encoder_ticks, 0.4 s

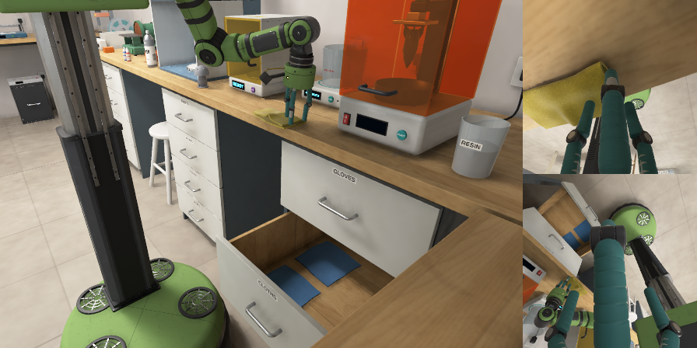R joints 109 6 -81 86 -71 102 -96, 410 51 1271, 0 0 -100, 0 -100 0, 102. L joints -19 24 36 110 29 -111 66, 226 471 889, -11 0 -99, 99 -2 -11, 46. Torso joints 870. Camera 900 -177 1196, -70 54 -47, 62 78 -1
3292,2112,1131,3026,1238,3209,954,102,1827,2325,2462,3301,2381,784,2798,46,870

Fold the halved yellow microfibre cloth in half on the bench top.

3292,2110,1130,3023,1237,3209,953,102,1828,2326,2443,3265,2376,824,2797,46,871
